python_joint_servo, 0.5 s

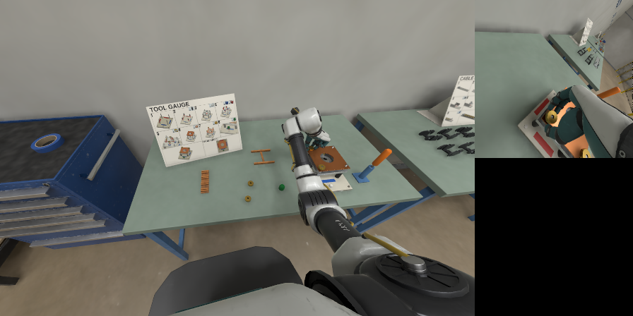R joints 36 19 73 -19 -96 65, 530 -479 965, -1 0 -100, 19 -98 0, 27, tips 13 24 124, 25 66 126, 6 67 126, -10 43 56, -22 42 51. Torso joints 402. Base. Head -12 48. Camera 74 -20 1502, 65 -14 -75, -21 -98 0
arm.servo_j([0.626, 0.333, 1.274, -0.333, -1.670, 1.138])
arm.gripper.move(0.027)
arm.move_thumb(0.013, 0.024, 0.124)
arm.move_index(0.025, 0.066, 0.126)
arm.move_middle(0.006, 0.067, 0.126)
arm.move_ring(-0.010, 0.043, 0.056)
arm.move_little(-0.022, 0.042, 0.051)
torso.move(0.402)
base.move(0.000, 0.000, 0.000)
head.move(-0.210, 0.838)

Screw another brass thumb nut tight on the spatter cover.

arm.servo_j([0.386, 0.658, 1.574, 0.491, -1.321, 0.242])
arm.move_thumb(0.015, 0.025, 0.124)
arm.move_index(0.025, 0.067, 0.126)
arm.move_middle(0.006, 0.067, 0.125)
arm.move_ring(-0.010, 0.043, 0.059)
arm.move_little(-0.021, 0.040, 0.053)
